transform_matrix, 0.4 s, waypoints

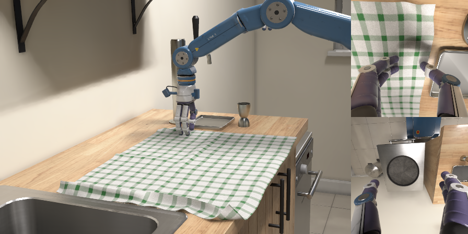R 533 -234 1227, 0 0 -100, 0 100 0, 126, tips 0 -75 146, 12 74 147, -12 74 147. L 685 283 928, 0 0 -100, 0 -100 0, 43, tips 0 31 146, 12 -30 147, -12 -30 147. Camera 76 1709 1340, 40 -88 -23, -91 -41 -4
right matrix: -1.000 -0.003 -0.002 0.533 -0.003 1.000 0.000 -0.234 0.002 0.000 -1.000 1.227; gripper: 0.126; thumb: 0.000 -0.075 0.146; index: 0.012 0.074 0.147; middle: -0.012 0.074 0.147
left matrix: 1.000 -0.003 0.001 0.685 -0.003 -1.000 0.002 0.283 0.001 -0.002 -1.000 0.928; gripper: 0.043; thumb: 0.000 0.031 0.146; index: 0.012 -0.030 0.147; middle: -0.012 -0.030 0.147

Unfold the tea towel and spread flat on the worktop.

right matrix: -1.000 -0.003 -0.003 0.533 -0.003 1.000 0.000 -0.234 0.003 0.000 -1.000 1.226
left matrix: 1.000 -0.003 0.000 0.685 -0.003 -1.000 0.004 0.283 0.000 -0.004 -1.000 0.926; gripper: 0.032; thumb: 0.000 0.024 0.146; index: 0.012 -0.023 0.147; middle: -0.012 -0.023 0.147
